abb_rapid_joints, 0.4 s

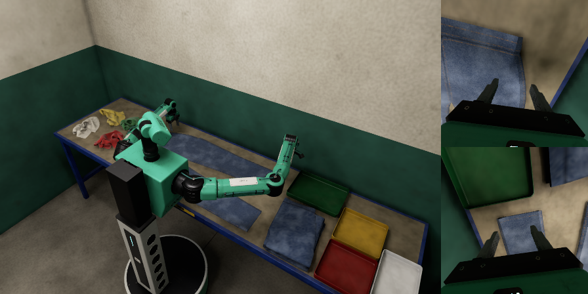R joints 87 52 -84 67 87 -93 -75, 700 -477 160, 0 0 -100, -100 1 0, 70. L joints 55 40 -31 65 54 -105 -81, 705 466 87, 2 -7 -100, 100 5 2, 70. Torso joints 605. Base. Camera -703 -946 1470, 64 44 -63, 57 -82 0
T_ROB_R: MoveAbsJ [87.1,51.9,-83.8,66.9,86.7,-92.5,-74.7], vmax, fine, tool0;
T_ROB_R: g_MoveTo 69.9;
T_ROB_L: MoveAbsJ [55.4,39.8,-30.7,65.4,53.8,-105.1,-81.0], vmax, fine, tool0;
T_ROB_L: g_MoveTo 69.9;
Set_torso [605.1];
Set_base [0.0,0.0,0.0];

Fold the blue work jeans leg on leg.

T_ROB_R: MoveAbsJ [87.2,51.9,-83.8,67.0,86.8,-92.6,-74.6], vmax, fine, tool0;
T_ROB_L: MoveAbsJ [59.0,36.8,-34.1,64.4,50.8,-107.4,-80.5], vmax, fine, tool0;
Set_base [-0.1,0.0,0.0];
